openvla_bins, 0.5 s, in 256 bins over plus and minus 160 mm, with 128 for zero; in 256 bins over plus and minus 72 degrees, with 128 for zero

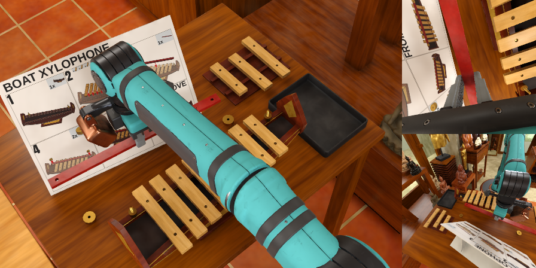R -140 6 1186, 6 56 82, 51 69 -51, 21. Camera 1140, -5 -56 -82

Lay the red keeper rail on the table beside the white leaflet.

122 174 199 129 129 129 0
